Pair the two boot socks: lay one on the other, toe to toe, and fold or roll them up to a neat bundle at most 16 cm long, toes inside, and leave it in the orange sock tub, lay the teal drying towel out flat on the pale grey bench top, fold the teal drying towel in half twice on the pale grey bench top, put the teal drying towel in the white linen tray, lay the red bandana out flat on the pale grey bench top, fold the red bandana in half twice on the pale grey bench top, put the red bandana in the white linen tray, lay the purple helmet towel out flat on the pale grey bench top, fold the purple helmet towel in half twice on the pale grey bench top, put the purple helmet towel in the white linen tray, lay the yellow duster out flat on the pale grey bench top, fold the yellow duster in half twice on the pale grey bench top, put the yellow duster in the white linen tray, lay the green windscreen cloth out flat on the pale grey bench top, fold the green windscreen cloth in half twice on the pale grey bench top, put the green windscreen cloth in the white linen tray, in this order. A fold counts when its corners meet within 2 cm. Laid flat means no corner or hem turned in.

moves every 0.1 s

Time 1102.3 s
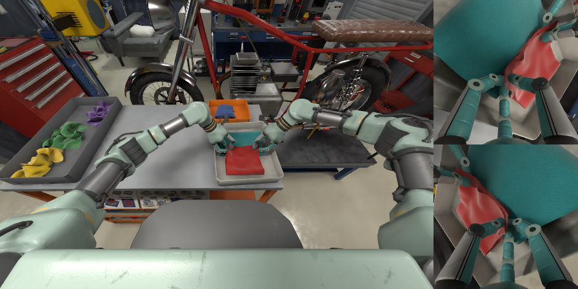C552 R546641353448585488584553513002t500489649i507505647m500508646e610567302 L511642353551585489584448488002t500513646i506496644m497494643e427596313 E500552

hold
R501499499499500498500
R501499499
hold
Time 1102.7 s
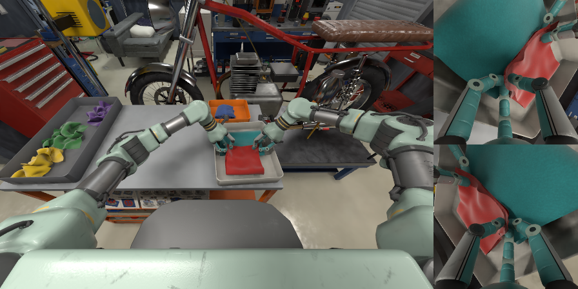C552 R546642354449585487584553511002t500489649i507505647m500508646e608567304 L511642353551585487584448489001t500513646i506496644m497495643e428595314 E500552

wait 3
Rt500522488m516484486
Rt500514491i487492489m508488490 Lt500491495i492505494m504506496
Rt500499496i501500497m494497498 Lt500502499i504498500m493499501
Rt500489497i512506499m483503500 Lt500509501i513493503m485495504
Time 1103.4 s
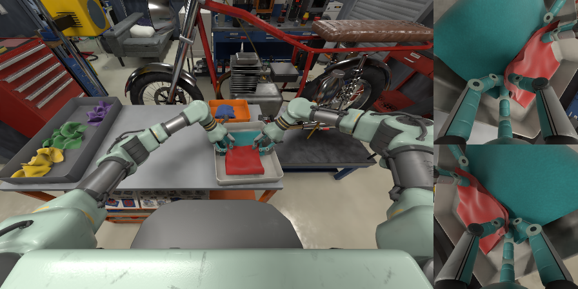C552 R546642354449585486584552511002t500489648i507504647m499508645e608567304 L511642354551585487585448489002t500513646i506496644m496495643e428595314 E500552

Rt500488499i514508501m480504502 Lt500510501i515492503m483493504
Rt500489500i513508501m483505502 Lm488494503
Rt500496501i506503501m492503502 Lt500503500i505497501m495497501
Rm498501500 Li503499501
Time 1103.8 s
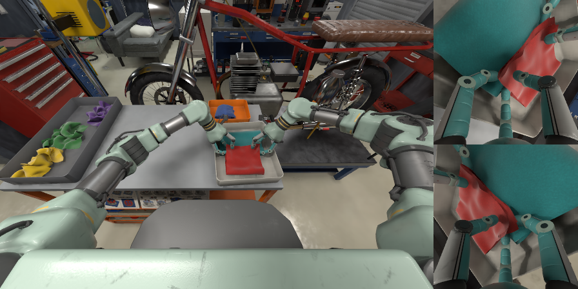C552 R546642354450585487585552511031t500476646i520511646m480511647e608567304 L510643354551585487585448489030t500523647i519489646m480488647e428595314 E500552

Rt500501500
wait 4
Ri500501500
hold
Li501499500
hold
hold
Ri500499500
Ri500499500
Ri500500501 L498499498
Ri500501500
hold
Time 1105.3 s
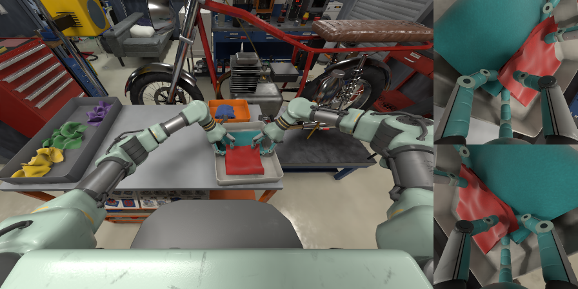C552 R546642354450585487585552511030t500477646i519511647m480511646e608567304 L510643354551585487585448489030t500523646i520489646m480488647e427595314 E500552

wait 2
R500497502501500499500 L498497502501500502500
R501496506502501497500 L497496507502499503500i501498501
R502494511504501495500 L496494512504499505500i500498501
R503493515506502494500 L495493515506498506500
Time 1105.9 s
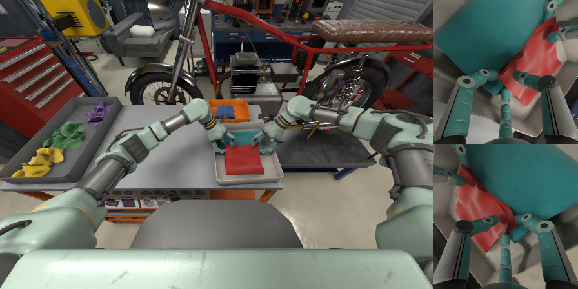C552 R547641357452587489587549512030t500477646i519512646m480511646e608566305 L509642356548587490587451488030t500523646i520487647m480488647e428593315 E500552

R503490517508501495500 L496491516508499505500
R503488516510501498500 L496489516510499502500i500501499
R502485512511499502500 L496485512511501497500
R502482508512498506500 L496481509512503494500
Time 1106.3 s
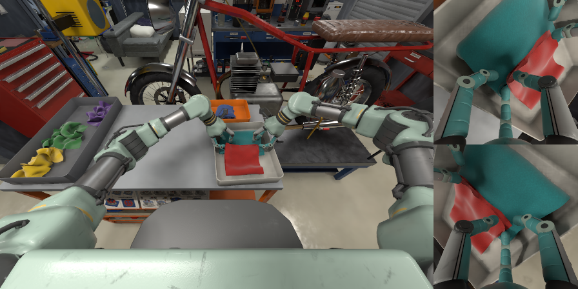C552 R548638362454589499587546516030t500477646i519512646m480511646e608563304 L508639362546589499587454484030t500523646i520488646m480488647e428591316 E500552

R501479505512496509500 L496478505512504491500i500501500
R501478503511495510500 L497478503511505490500
R501478502510495510500 L497477501510504490500
R501479500509496510500 L498478500509504490500
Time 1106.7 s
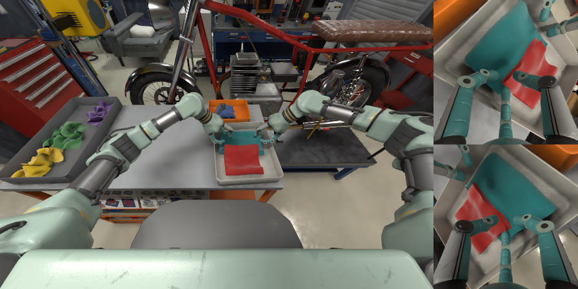C552 R549631364445583507581552527030t500477646i519512646m480511646e613564300 L508632363555583507581448474030t500523646i520489646m480488647e422592314 E500552

R500482499507497508500 L498480499507503492500
R500486499505498506500 L499484499505503494500
R499491498503498503500 Le499504497
L498495499502501498500
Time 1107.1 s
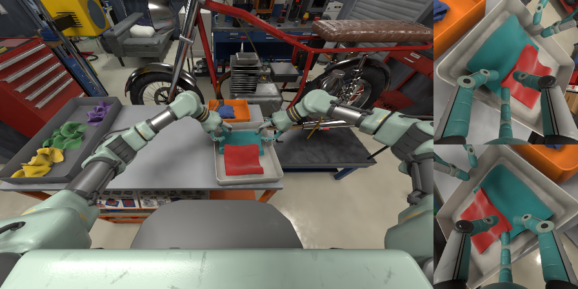C552 R549627364439579510577555532030t500477646i519512646m480511646e616565297 L508627364561579510577445468030t500523646i520489646m480488647e419593313 E500552

hold
hold
R499498499
hold
R499497499501499500500t500493500i507503500m494504500 L498497498501502500500t500509500i507495500m492496500
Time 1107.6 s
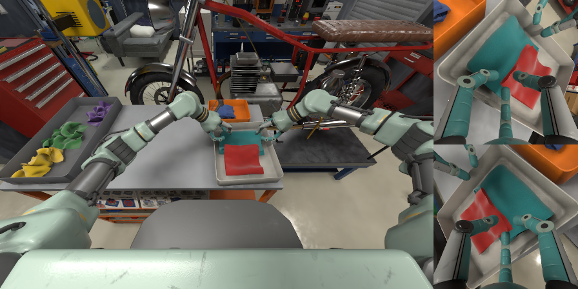C552 R549627364439579510577556532030t500477646i520512646m480511646e617565297 L507627364561578511577444468030t500523646i520489646m480488647e419594312 E500552

R498494498501496499500 L495495498502506501500t500511500i509494500m490495500
R498491497502492498500 L491491499504511502500
R497488495503488497500e493493508 L488487499506517503500
R497487495504485497500e492492509 L485485499508521503500i502499500
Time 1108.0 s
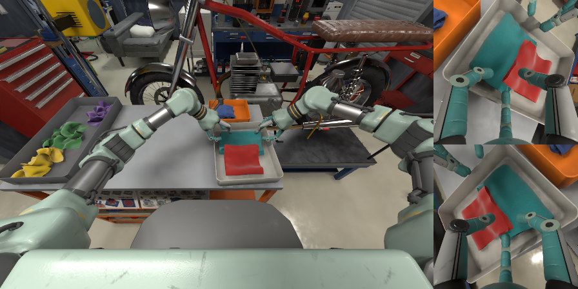C552 R549625363440579507575554539044t500470646i526515646m474515646e616564297 L505625364561579507574447458051t500533646i528483647m471484647e418592313 E500552

R497486494504483497500 L485484499509523503500
R497485494504483497500 L484484499509523503500
R496485493504483497500 L484486499509523503500
R495485493505483496500 L483486500509523504500
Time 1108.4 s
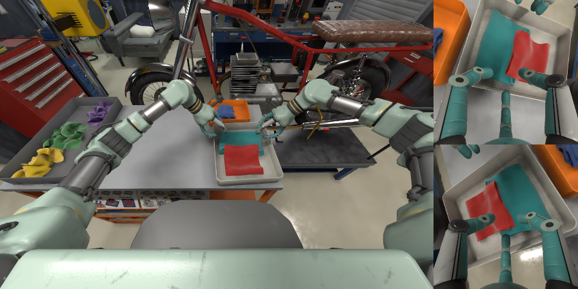C552 R548621361442581499568549555044t500470646i526515646m474515646e614561300 L501621364559581500562455436052t500534646i529483647m471483647e417588315 E500552

R495486493505483496500 L482488499509524504500
R495487493505483496500 L481488499509523504500
R495488492504484497500 L480489498509523503500e502491504
R494488492506484497500 L480489498510523504500e501492504
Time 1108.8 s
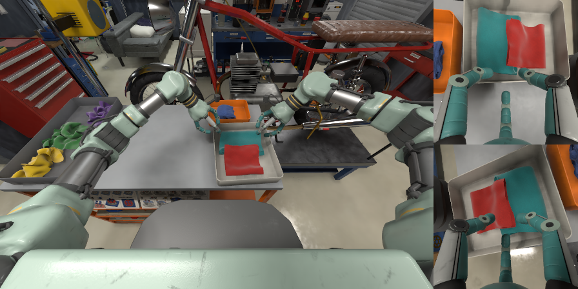C552 R547618359446584493558543569044t500470646i526515646m474515646e612559302 L495618364554584493544465417052t500534646i529483647m471483647e416584316 E500552

R494488492508484497500 L481489498511522505500
R494488491511485498500 L481489498513521506500
R493489490512485499500 L480489498514520506500
R493489490513486499500 L479489497514520506500
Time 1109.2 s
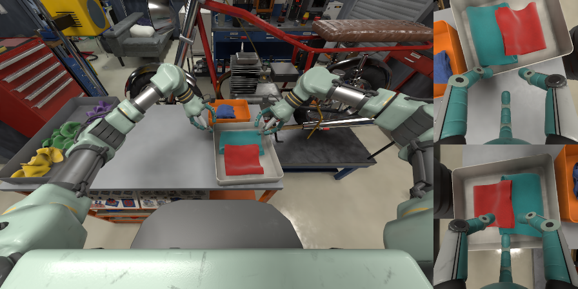C552 R545613357449586494544532584044t500470646i526515646m474515646e613557301 L488614363547588493521481404052t500534646i529483647m471483647e415581317 E500552

R492490490514485499500 L478490497514520507500
R492490490514486499500 L477491497514520507500
R491489489514486500500 L477492497514520507500
R490490489514486500500 L478492496514520506500
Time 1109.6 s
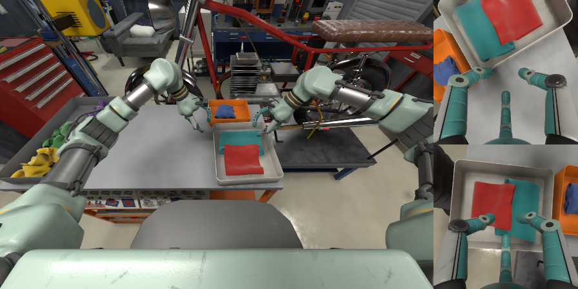C552 R543611354451587499530518594044t500470646i526515646m474515646e615557299 L480612363539592498500498400052t500534646i529483647m471483647e411578316 E500552

R490490488514485499500 L477492496514520507500
R490490489514485499500 L477492496514520506500
R491491488513485499500 L476492497514520507500e490502494
R491491488513486499500 L476493497514520506500
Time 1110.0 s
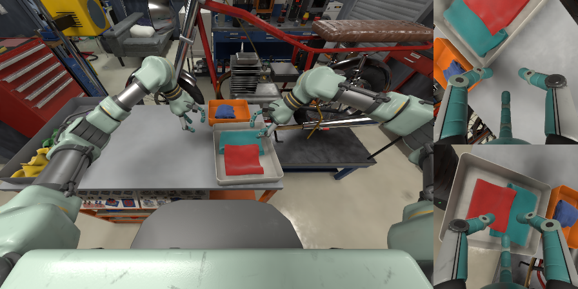C552 R540608351451587504514503599044t500470646i526515646m474515646e617557297 L473610363533594505477513404052t500534646i529483647m471483647e406578315 E500552

R491492488513486500500 L476494497514520507500
R491493488513486500500 L477496497512520507500
R492494488513486499500 L478496497510521509500
R492494489513486499500 L477495497507521510500
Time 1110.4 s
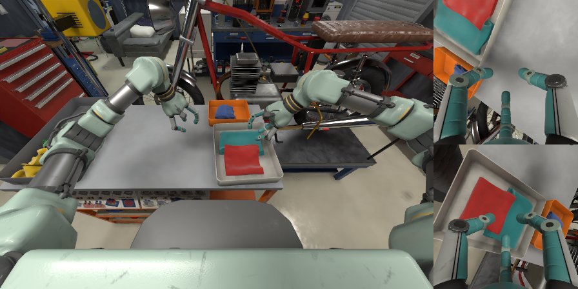C552 R537607347451587510498488599044t500470646i526515646m474515646e619558296 L465609363527596511454522414052t500534646i529483647m471483647e402579312 E500552

R492495488512487499500 L477495497506522510500
R492495488512487499500 L476495497506522510500
R493495488512487499500 L477496497506522510500
R493494488512487499500 L477495498506522510500e496499498
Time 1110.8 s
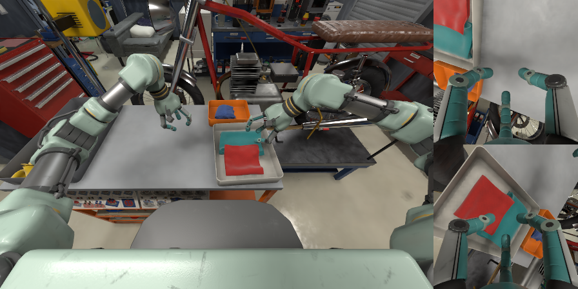C552 R535606344450586514483475595044t500470646i526515646m474515646e620559294 L458608362518598512432521430052t500534646i529483647m471483647e399576311 E500552

R493494488512487499500 L477495498506522510500e496501498
R493494488512487499500 L477495498506522510500
R493496488512487499500 L477497497506522511500
R493496487512487499500 L477496496507522511500
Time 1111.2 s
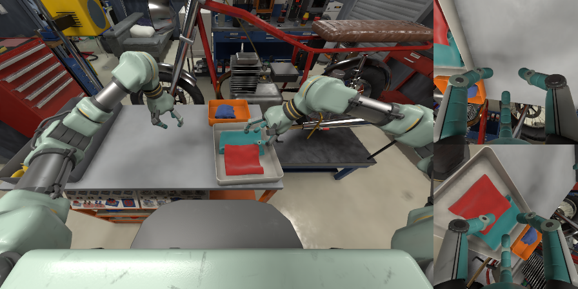C552 R533604341449584518469462587044t500470646i526515646m474515646e621560292 L450606362510598515415517450052t500534646i529483647m471483647e396576310 E500552

R493496487512487499500 L477496496507522511500
R493496488510488499500 L479497496506521509500
R494497490508490499500 L483498497504517507500
R496498493506493500500 L489499498503511505500
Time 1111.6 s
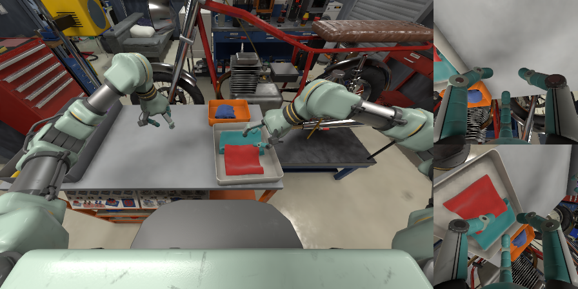C552 R531603338447582521458453578044t500470646i526515646m474515646e622561291 L444605362505598520405510472052t500534646i529483647m471483647e393576308 E500552

L494499499
L498499499501502502500
hold
hold
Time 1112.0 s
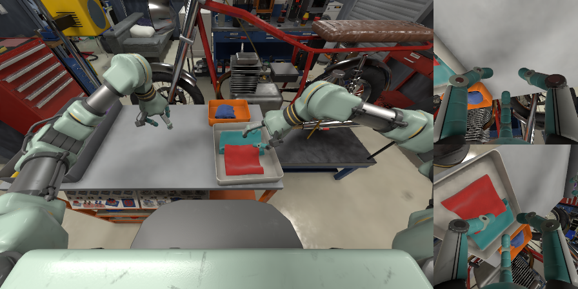C552 R531603337446582521457452576044t500470646i526515646m474515646e623562290 L443606362503598521404508475052t500534646i529483647m471483647e392576307 E500552

hold
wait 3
L501498499
hold
hold
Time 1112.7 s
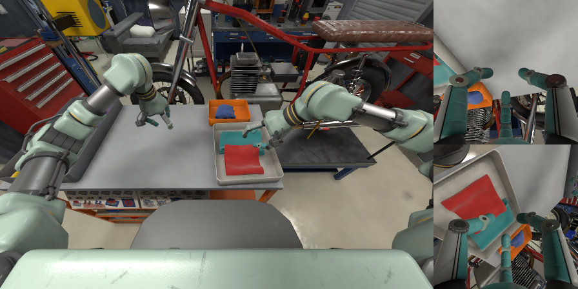C552 R531603337446582521457452576044t500470646i526515646m474515646e623562290 L443605362503598521404508475052t500534646i529483647m471483647e392576307 E500552

hold
hold
B500502500
B501510500
B503522500
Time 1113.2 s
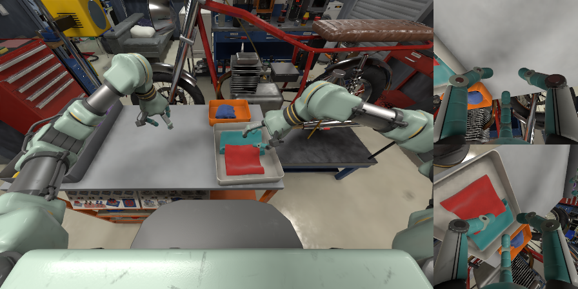C552 R530603337446581521457451576044t500470646i526515646m474515646e622562291 L443605362502598521404508475052t500534646i529483647m471483647e391576307 E500552

R496499499500500499500 B505534500
B507544500
B508553500
B508560500
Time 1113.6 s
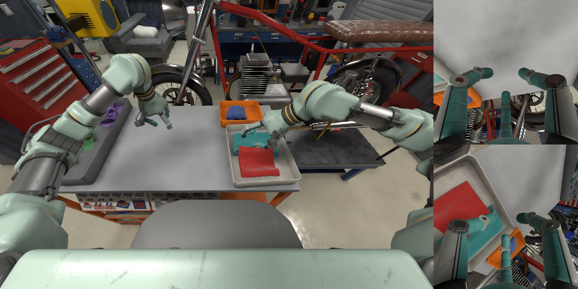C552 R530603338447582521456452576044t500470646i526515646m474515646e621561292 L442605362503598521404508475052t500534646i529483647m471483647e391577307 E500552

B509565500
B509567500
L501498498 B509567500
B509565500
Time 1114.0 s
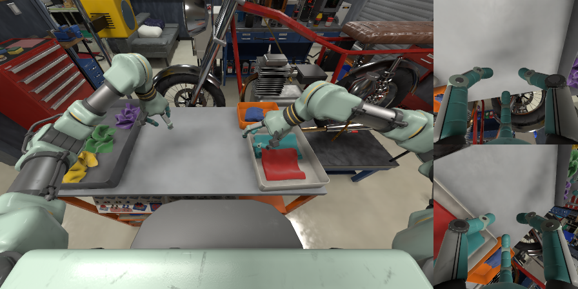C552 R531603337447582521456452576044t500470646i526515646m474515646e626561290 L443605362503598521404508475052t500534646i529483647m471483647e396576307 E500552

B509560500
B508554500
B506545500
B505535500
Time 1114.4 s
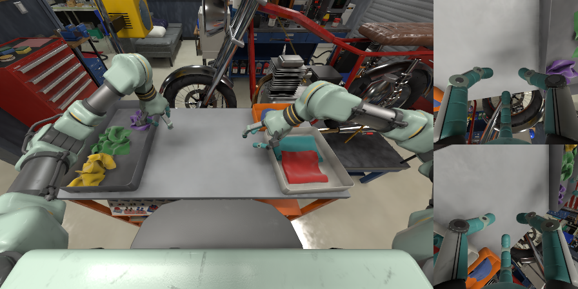C552 R532603337447582521456452576044t500470646i526515646m474515646e627561290 L444606362504598521404509475052t500534646i529483647m471483647e396576306 E500552

B503523500
B502511500
hold
L503498499500500500500
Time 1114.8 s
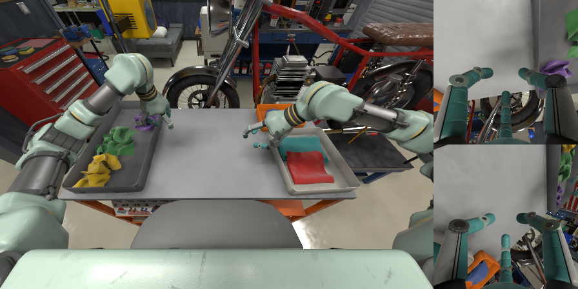C552 R532603337447582521456452576044t500470646i526515646m474515646e624561290 L444605362503598521404508475052t500534646i529483647m471483647e393576308 E500552

hold
L498499499
hold
hold
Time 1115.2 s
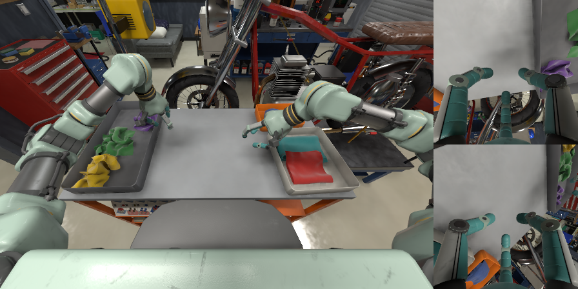C552 R531603337447582521456452576044t500470646i526515646m474515646e622561291 L443605362503598521404509475052t500534646i529483647m471483647e392576307 E500552

hold
hold
hold
L492499503501503502500
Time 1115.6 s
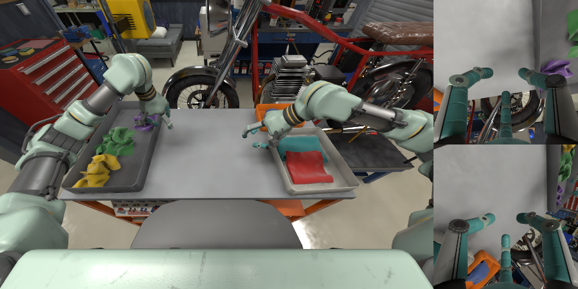C552 R531603337447582521456452576044t500470646i526515646m474515646e623561291 L443605362503598521404509475052t500534646i529483647m471483647e392576307 E500552

L481500508502507503500
R500498499501499500500 L466502516504512505500
R500499499502499499500 L457503521505515506500
R500499499502498499500 L452505525507517508500e502524491
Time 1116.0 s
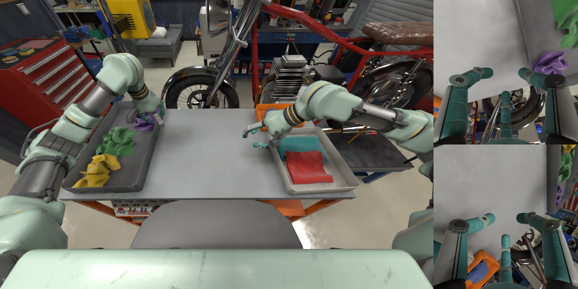C552 R531603337447582522456451575044t500470646i526515646m474515646e623561290 L433606368501597524401504488052t500534646i529483647m471483647e391579305 E500552

R500499499502499499500 L450505527507518509500e505526493
R500499499502499499500 L450505528507519509500e509526495
R501499499502499499500 L450506528507519509500e511523497
R501498499502498499500 L452508528507519510500
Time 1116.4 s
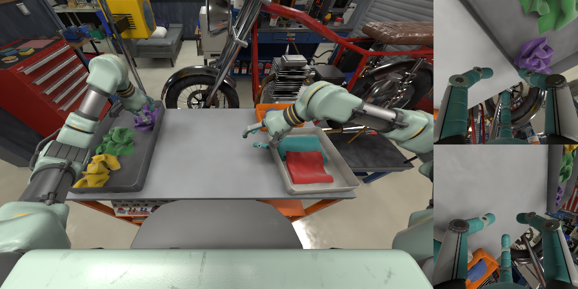C552 R531603337448582523454450573044t500470646i526515646m474515646e623562290 L417608377498595531401495509052t500534646i529483647m471483647e392586303 E500552

R501498499 L452510528506518511500
R501499499502498500500 L454513528506518511500
R501499499502498500500 L455516529506517512500
R501499499502498499500 L456518530506518512500
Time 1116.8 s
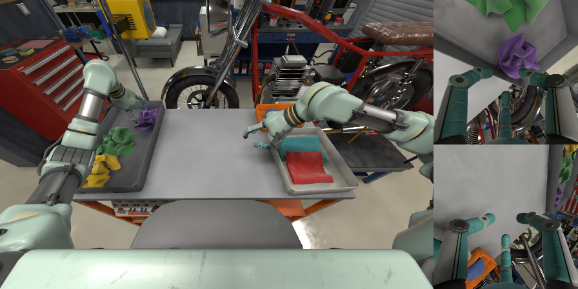C552 R532603338447582523452449571044t500470646i526515646m474515646e623562290 L402613387494592538406483528052t500534646i529483647m471483647e394590302 E500552

R501498499502498499500 L457519529506517512500
R501499499502499499500 L463517524506515510500
L472512518505511508500
R500499499501500500500 L484507511
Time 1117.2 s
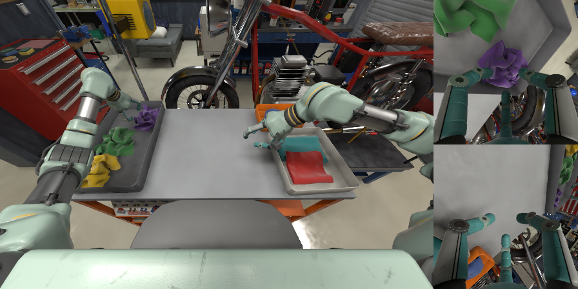C552 R532603338448582524451448570044t500470646i526515646m474515646e624562290 L390619395491590543414472542052t500534646i529483647m471483647e394590302 E500552

L493502505502503503500
hold
L501498499
hold
